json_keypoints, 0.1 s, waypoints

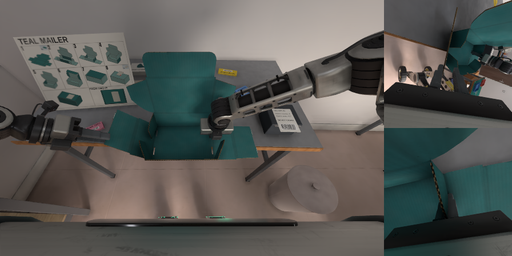R 414 -85 17, 22 0 -98, 2 -100 0, 2. L 332 279 135, 24 -65 -72, 0 -74 67, 24. Base. Head 0 56. Camera 110 0 521, 56 0 -83, 0 -100 0
{"right": {"points": [388.1, -85.4, 133.9, 413.9, -73.9, 16.7, 414.3, -96.0, 16.7]}, "left": {"points": [303.4, 357.5, 221.5, 332.1, 263.0, 149.8, 331.9, 295.5, 120.3]}, "base": [0.0, 0.0, 0.000], "head": [-0.002, 0.978]}

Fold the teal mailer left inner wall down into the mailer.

{"right": {"points": [386.7, -84.6, 129.3, 412.3, -75.2, 12.0, 412.6, -95.3, 12.2]}, "left": {"points": [304.7, 366.9, 223.4, 333.3, 274.5, 149.7, 333.1, 303.7, 123.5]}, "base": [-0.3, 0.0, 0.000]}
